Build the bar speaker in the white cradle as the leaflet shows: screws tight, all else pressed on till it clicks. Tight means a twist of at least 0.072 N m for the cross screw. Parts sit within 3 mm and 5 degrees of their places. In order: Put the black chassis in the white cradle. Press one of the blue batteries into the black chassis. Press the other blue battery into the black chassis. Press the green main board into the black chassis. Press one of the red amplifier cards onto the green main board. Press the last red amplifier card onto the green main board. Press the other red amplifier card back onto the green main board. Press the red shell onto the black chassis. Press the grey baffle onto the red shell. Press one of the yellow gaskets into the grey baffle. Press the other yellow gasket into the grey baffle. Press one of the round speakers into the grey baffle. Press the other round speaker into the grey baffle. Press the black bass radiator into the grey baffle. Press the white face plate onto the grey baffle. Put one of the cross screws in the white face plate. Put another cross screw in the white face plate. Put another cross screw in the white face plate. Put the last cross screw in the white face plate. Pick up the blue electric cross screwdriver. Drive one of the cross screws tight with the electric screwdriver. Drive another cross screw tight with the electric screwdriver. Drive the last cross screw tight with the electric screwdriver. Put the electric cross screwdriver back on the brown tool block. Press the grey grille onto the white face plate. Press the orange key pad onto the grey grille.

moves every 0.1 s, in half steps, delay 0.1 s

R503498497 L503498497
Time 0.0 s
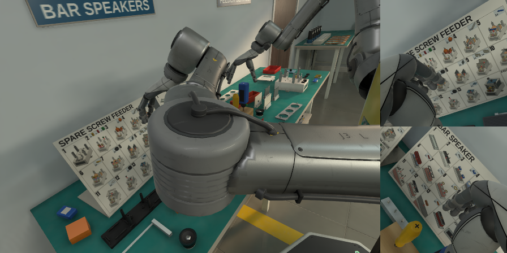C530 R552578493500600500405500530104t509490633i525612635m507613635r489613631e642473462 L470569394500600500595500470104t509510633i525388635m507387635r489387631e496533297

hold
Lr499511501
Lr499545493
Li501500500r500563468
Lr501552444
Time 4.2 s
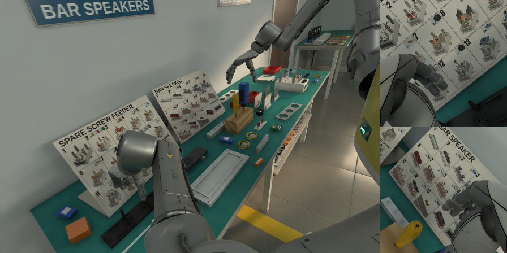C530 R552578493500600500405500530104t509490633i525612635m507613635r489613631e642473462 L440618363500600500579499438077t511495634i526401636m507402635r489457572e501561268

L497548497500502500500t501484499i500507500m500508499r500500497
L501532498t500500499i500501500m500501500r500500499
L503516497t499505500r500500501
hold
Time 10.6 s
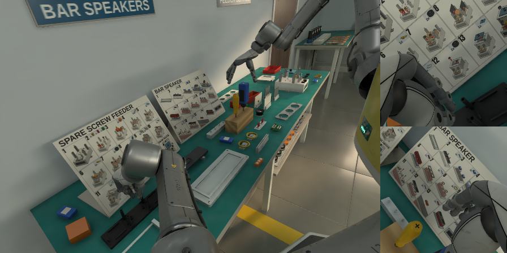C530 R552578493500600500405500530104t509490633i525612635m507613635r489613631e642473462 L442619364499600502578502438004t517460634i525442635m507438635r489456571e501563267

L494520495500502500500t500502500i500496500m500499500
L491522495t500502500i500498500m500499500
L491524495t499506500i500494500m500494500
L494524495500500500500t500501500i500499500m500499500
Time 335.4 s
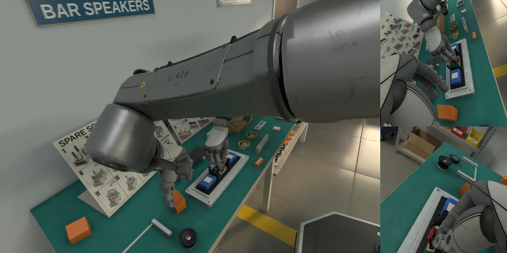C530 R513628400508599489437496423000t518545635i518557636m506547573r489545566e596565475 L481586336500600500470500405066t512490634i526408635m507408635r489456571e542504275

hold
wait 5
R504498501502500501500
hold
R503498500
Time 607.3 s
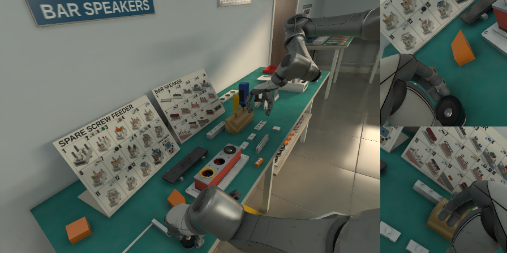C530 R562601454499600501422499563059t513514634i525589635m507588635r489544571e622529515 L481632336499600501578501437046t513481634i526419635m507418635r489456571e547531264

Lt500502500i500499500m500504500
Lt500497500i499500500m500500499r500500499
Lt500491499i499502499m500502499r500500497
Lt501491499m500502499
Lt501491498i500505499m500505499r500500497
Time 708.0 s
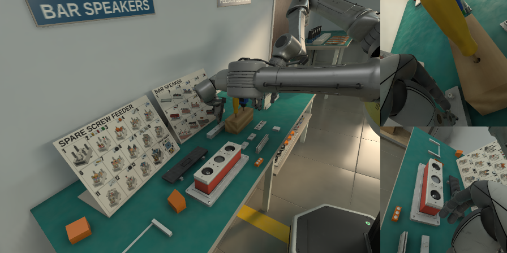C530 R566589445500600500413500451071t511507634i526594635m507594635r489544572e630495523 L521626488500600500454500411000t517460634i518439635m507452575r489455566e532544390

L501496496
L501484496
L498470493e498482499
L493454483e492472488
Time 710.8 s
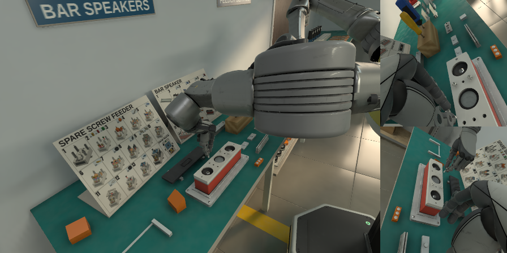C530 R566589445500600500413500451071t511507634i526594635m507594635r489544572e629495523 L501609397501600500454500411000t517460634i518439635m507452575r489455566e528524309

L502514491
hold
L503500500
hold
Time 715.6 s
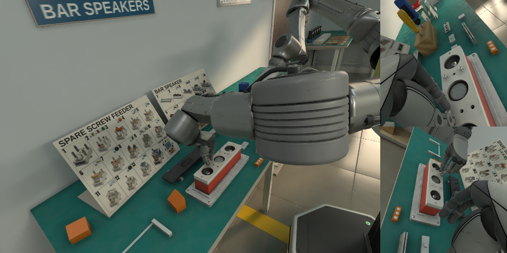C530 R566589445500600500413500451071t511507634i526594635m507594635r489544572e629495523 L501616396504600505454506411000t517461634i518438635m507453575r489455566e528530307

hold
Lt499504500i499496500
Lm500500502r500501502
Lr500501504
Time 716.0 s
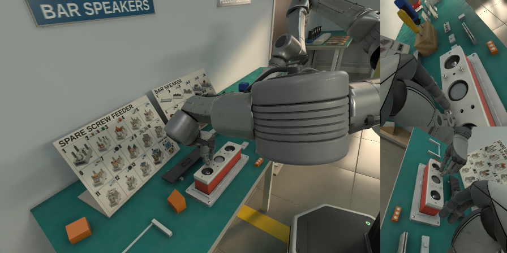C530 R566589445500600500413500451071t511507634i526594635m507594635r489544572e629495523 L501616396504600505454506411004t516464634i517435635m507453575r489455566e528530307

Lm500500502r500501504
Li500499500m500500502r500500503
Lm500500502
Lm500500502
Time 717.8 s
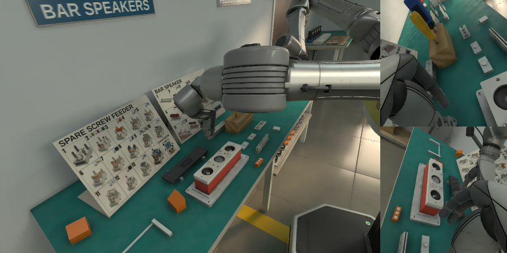C530 R566589445500600500413500451071t511507634i526594635m507594635r489544572e629495523 L506610434502600502454503411006t516465634i517433635m507453580r489456571e521527338

L516500600e499512598
L515500601500500503500e505514597
L518500601e511518597
L523500598500500503500e516516597
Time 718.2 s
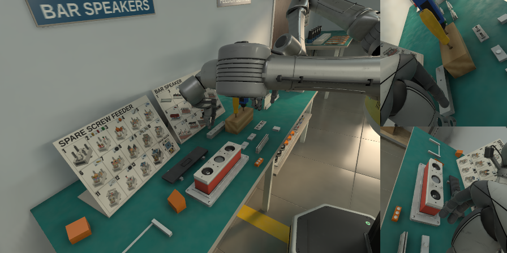C530 R566589445500600500413500451071t511507634i526594635m507594635r489544572e629495523 L509611456502600500453501412006t516465634i517433635m507453580r489456571e522528359

L529502594
L537504591500498503500
L545508588
L548510582e529520582
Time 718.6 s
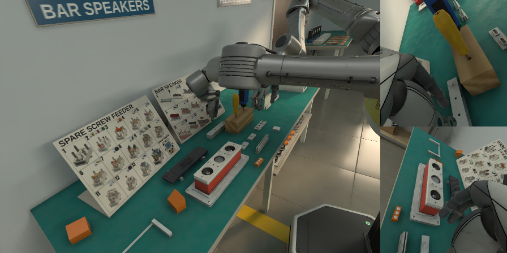C530 R566589445500600500413500451071t511507634i526594635m507594635r489544572e629495523 L516612477501600499454500411006t516465634i517433635m507453580r489456571e527532378

L545510576e533520577
L540514567e533524569
L535520557e531532562
L525530538e524536545
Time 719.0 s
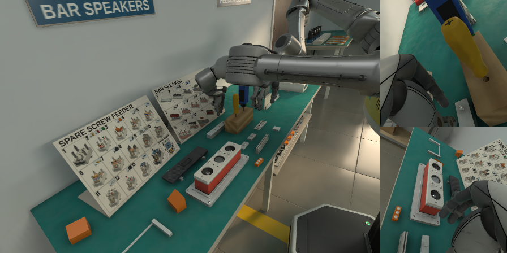C530 R566589445500600500413500451071t511507634i526594635m507594635r489544572e629495523 L525616492501600499454500411006t516465634i517433635m507453580r489456571e534536393

L517542520e519538530
L512540508
L509534502
L506526500
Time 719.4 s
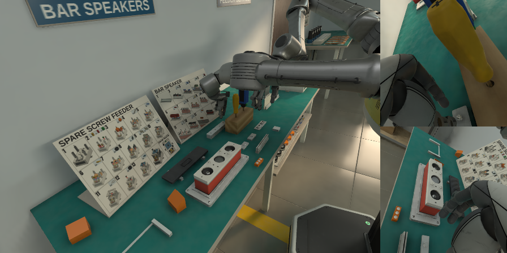C530 R566589445500600500413500451071t511507634i526594635m507594635r489544572e629495523 L527624496500600500454500411006t516465634i517433635m507453580r489456571e537542397

L506516500
L504508498
hold
hold
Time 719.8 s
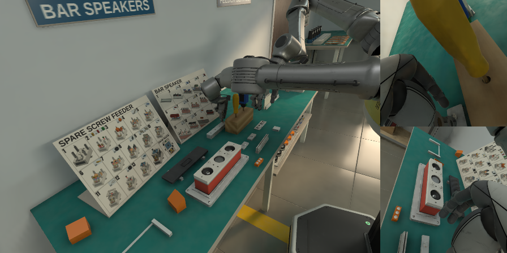C530 R566589445500600500413500451071t511507634i526594635m507594635r489544572e629495523 L528627496500600500454500411006t516465634i517433635m507453580r489456571e537544397

hold
hold
hold
L501496493
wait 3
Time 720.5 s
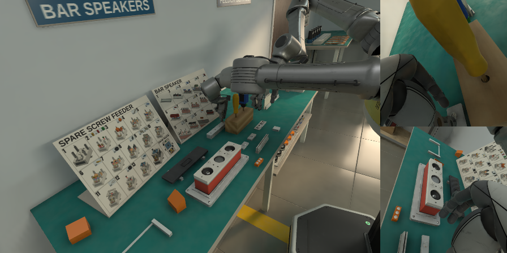C530 R566589445500600500413500451071t511507634i526594635m507594635r489544572e629495523 L528627495500600500454500411006t516465634i517433635m507453580r489456571e537544397

L501504498t500499500i500501500
L501510498t500496499i500504499m500500499r500500499
L503512497t500499500i500501500m499500500r500500501
L503512497t500498500i500501500r500500501
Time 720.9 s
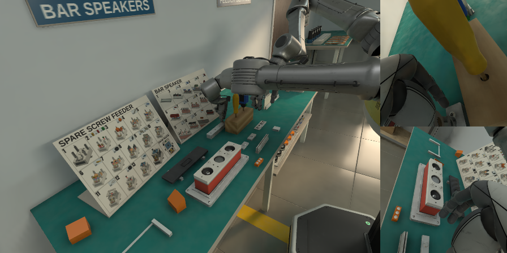C530 R566589445500600500413500451071t511507634i526594635m507594635r489544572e629495523 L528629496500600500454500411003t516463634i517435635m507453579r489456571e537546397

L503510497t500497499i500502499m500500498r500500498
L503508497t500501500i500500501m500500501r500501500
L501504498r500500501
Li500499501r500500501
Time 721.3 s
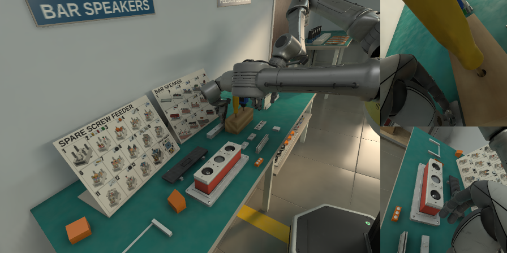C530 R566589445500600500413500451071t511507634i526594635m507594635r489544572e629495523 L528631496500600500454500411002t516463634i517435636m507453580r489457571e538547398

L501498496
hold
hold
Li499500499
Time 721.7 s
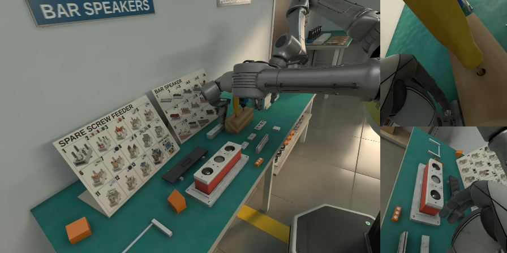C530 R566589445500600500413500451071t511507634i526594635m507594635r489544572e629495523 L528631496500600500454500411004t516464634i517435636m507453581r489457571e537547397

hold
hold
Li500499500
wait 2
Lt500497500i500502500
Lt501496500i500503500
Lt501496500
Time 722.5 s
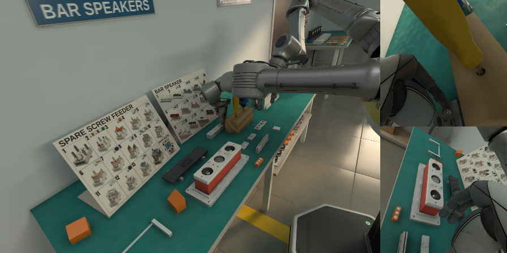C530 R566589445500600500413500451071t511507634i526594635m507594635r489544572e629495523 L528631496500600500454500411001t516462634i517437635m507453581r489457571e537547397

Lt500496500i500503500
Lt500501500i500499500
L501498496t500497499i500503499m500500498r500500499
Lm500500496r500500497
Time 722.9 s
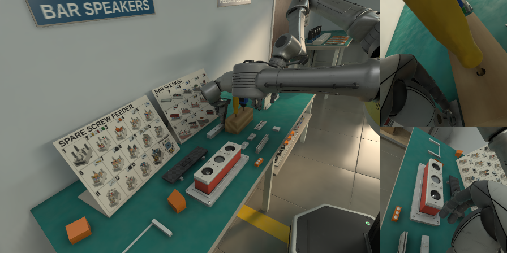C530 R566589445500600500413500451071t511507634i526594635m507594635r489544572e629495523 L528631496500600500454500411000t517461634i517438635m507452580r489457571e537547397

Lt500496499r500500497
Lt500496499m500500497r500500497
Lt500496499i500503499m500500497r500499497
Lt500497499
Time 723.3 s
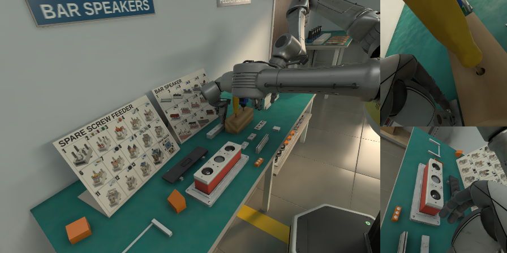C530 R566589445500600500413500451071t511507634i526594635m507594635r489544572e629495523 L528631496500600500454500411000t517460634i517438635m507452576r489456567e537547397

Lt500497499m500501498
hold
L503494497
L503488497
L501482498
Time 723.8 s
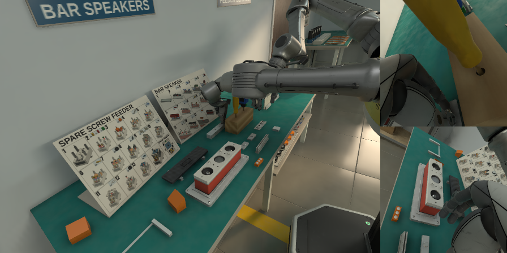C530 R566589445500600500413500451071t511507634i526594635m507594635r489544572e629495523 L528631496500600500454500411000t517460634i517438635m507453574r489456566e537547397

L501480498
L501482496
L501482496
L503484497
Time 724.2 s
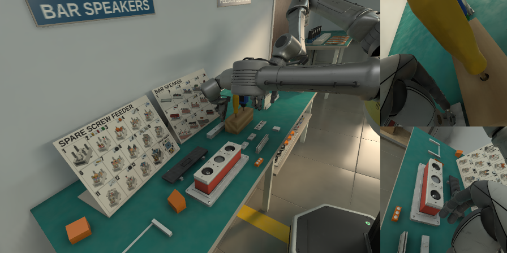C530 R566589445500600500413500451071t511507634i526594635m507594635r489544572e629495523 L528627495500600500454500411000t517460634i517438635m507453574r489456566e536544396

hold
hold
hold
L500484494e502492504
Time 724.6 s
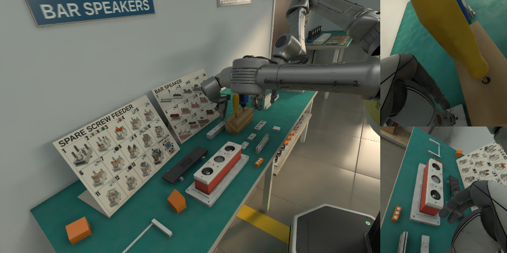C530 R566589445500600500413500451071t511507634i526594635m507594635r489544572e629495523 L528626496500600500454500411000t517460634i517438635m507453574r489456566e536544396

L497468492e498480499
L489452482e489474485
L482446469e481472473
L473456449e474474456
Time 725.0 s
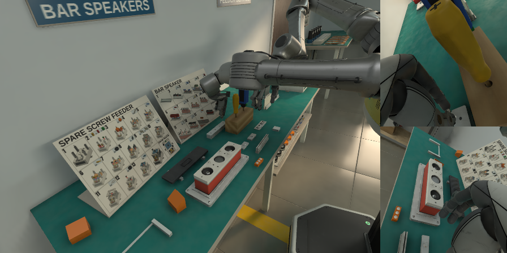C530 R566589445500600500413500451071t511507634i526594635m507594635r489544572e629495523 L526619493500600500454500411000t517460634i517438635m507453574r489456566e534537392

L463472430e469480444
L455476421e469484435
L455482418e471492432
L458482418e474494432
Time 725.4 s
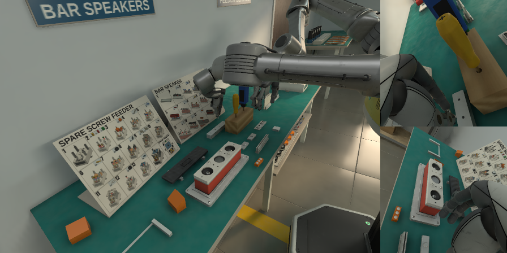C530 R566589445500600500413500451071t511507634i526594635m507594635r489544572e630495523 L518613479500600500454500411000t517460634i517438635m507453574r489456566e527531377

L462484416e477492432
L472486411e480490426
L481488406e482488423
L488492404e487488424
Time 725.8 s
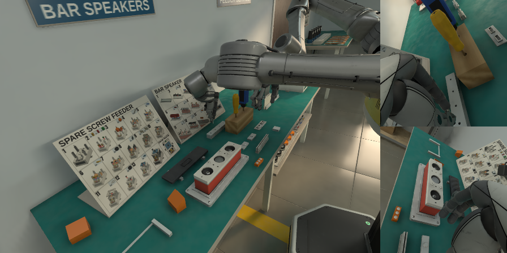C530 R566589445500600500413500451071t511507634i526594635m507594635r489544572e629495523 L510610461500600501454500411000t517460634i517438635m507453574r489456566e523527360

L494492404e491488423
L497492407e495490421
L498492405e499490422
L498494405e502492422
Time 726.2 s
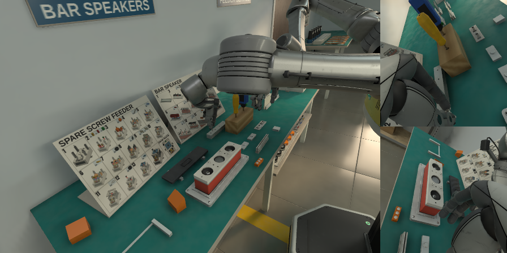C530 R566589445500600500413500451071t511507634i526594635m507594635r489544572e630495523 L509608440500600501454500411000t517460634i517438635m507453574r489456566e522523341

L500496406e505496425
L498496408e509496426
L500496406e512498426
L498492411e514498430
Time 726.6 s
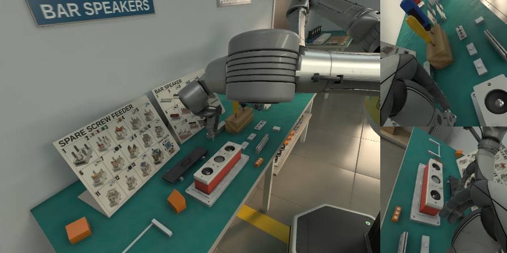C530 R566589445500600500413500451071t511507634i526594635m507594635r489544572e629495523 L508608420500600501454500411000t517460634i517438635m507453574r489456566e525521323

L499494414e517498435
L499496422e518500444
L500494431e517500451
L500498439e514502459
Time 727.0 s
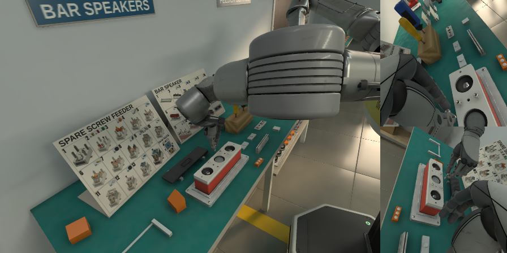C530 R566589445500600500413500451071t511507634i526594635m507594635r489544572e629495523 L508607402500600501454500411000t517460634i517438635m507453574r489456566e529519309

L502504449e512504468
L503514463
L503520476
L502520486
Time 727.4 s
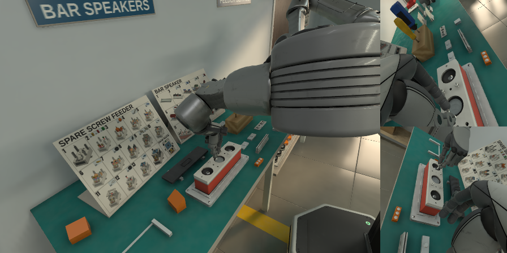C530 R566589445500600500413500451071t511507634i526594635m507594635r489544572e629495523 L508609392500600500454500411000t517460634i517438635m507453574r489456566e532521303

L502514491
L504506495
hold
L503498500
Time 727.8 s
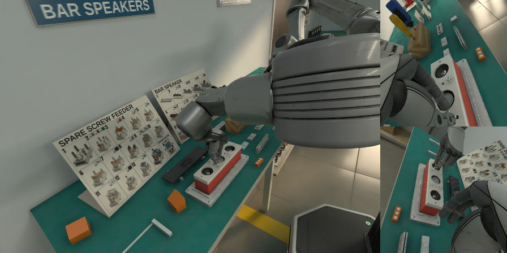C530 R566589445500600500413500451071t511507634i526594635m507594635r489544572e629495523 L508612390500600500454500411000t517460634i517438635m507453574r489456566e532522302

hold
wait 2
L503498503
hold
L503498503
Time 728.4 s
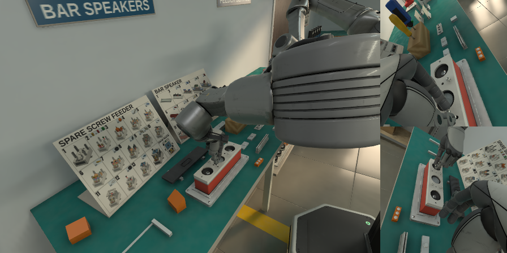C530 R566589445500600500413500451071t511507634i526594635m507594635r489544572e629495523 L508612391500600500454500411000t517460634i517438635m507453574r489456566e531522302

hold
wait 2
L503500500501500498500
hold
L501502498501500498500
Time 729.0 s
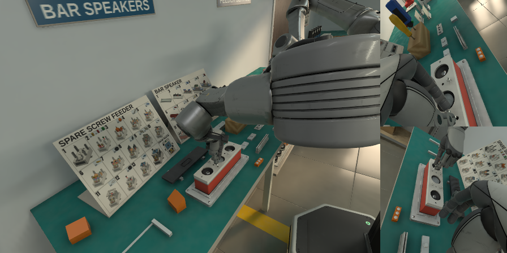C530 R566589445500600500413500451071t511507634i526594635m507594635r489544572e629495523 L508612391501600501454501411000t517460634i517438635m507453574r489456566e531522302

L501502498501500498500
L503502500503500497500
hold
L501500498501500498500
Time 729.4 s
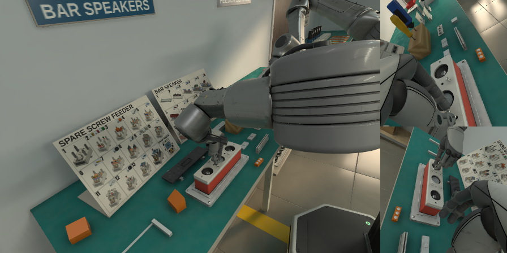C530 R566589445500600500413500451071t511507634i526594635m507594635r489544572e629495523 L508613391503600502454503411000t517460634i517438635m507453574r489456566e531523302

L500500500501500498500
L502500501503500497500
L503500500
hold
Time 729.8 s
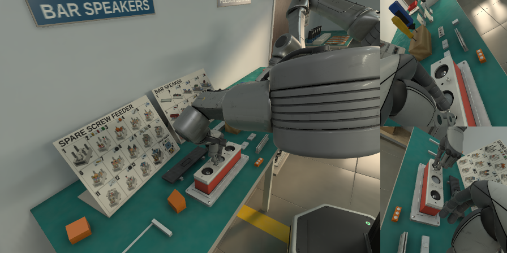C530 R566589445500600500413500451071t511507634i526594635m507594635r489544572e629495523 L508613391504600503454505411000t517460634i517438635m507453574r489456566e531525302

hold
hold
L503500500
L503502500
L501504498501500498500
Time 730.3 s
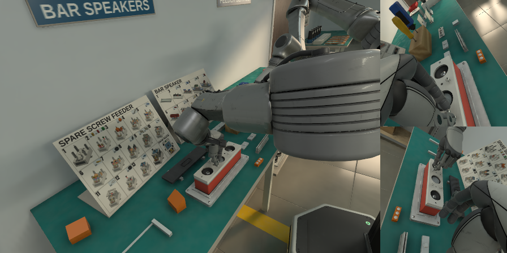C530 R566589445500600500413500451071t511507634i526594635m507594635r489544572e629495523 L508614391505600504454505411000t517460634i517438635m507453574r489456566e531525302

L500504500
L502504501
L503504500502500501500
L503506500
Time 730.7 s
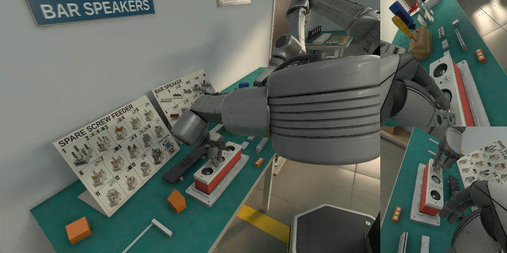C530 R566589445500600500413500451071t511507634i526594635m507594635r489544572e629495523 L508615391505600504454506411000t517460634i517438635m507453574r489456566e531526302

L503506500503500500500
L503504500
L503504500
hold
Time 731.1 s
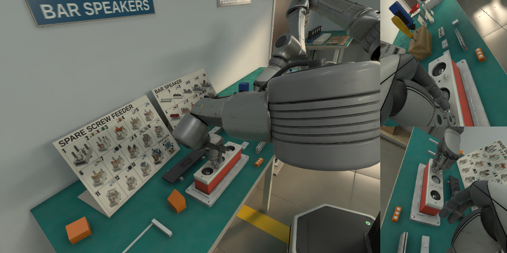C530 R566589445500600500413500451071t511507634i526594635m507594635r489544572e629495523 L508617390505600506454507412000t517460634i517438635m507453574r489456566e531527301

hold
L502498501
hold
Lt500498499
Lt500499500i500501500
Lt500501500i500499500
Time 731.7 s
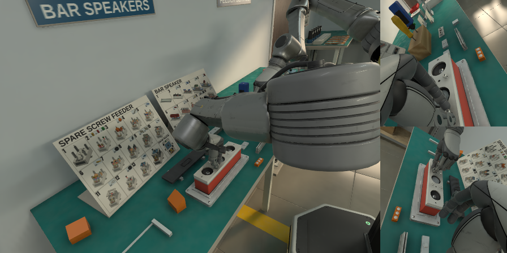C530 R566589445500600500413500451071t511507634i526594635m507594635r489544572e629495523 L508617391505600506454507412000t517461634i517438635m507453574r489456566e531527301

hold
Lt500501500i500499500
Lt500501500i500498500
Lt499503500i499497500
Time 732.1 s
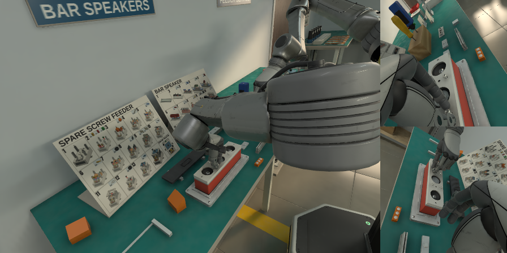C530 R566589445500600500413500451071t511507634i526594635m507594635r489544572e629495523 L508617391505600506454507412000t517461634i517437635m507453574r489456566e531527301

Lt499504500
hold
hold
Lt500502500
hold
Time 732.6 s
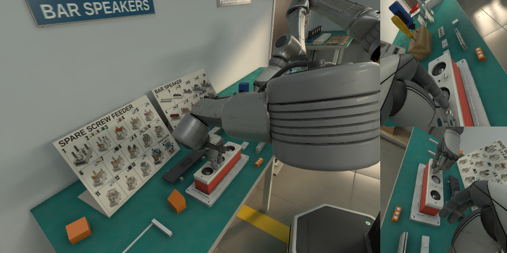C530 R566589445500600500413500451071t511507634i526594635m507594635r489544572e629495523 L508617391505600506454507412005t516465634i517435635m507453574r489456566e531527301

Lt500501500
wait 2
L503486500
L503474500t500500501e502486501
L504460498i500499500m500500502r500500502e504480498
L502452494m500501503r500501504e508480494
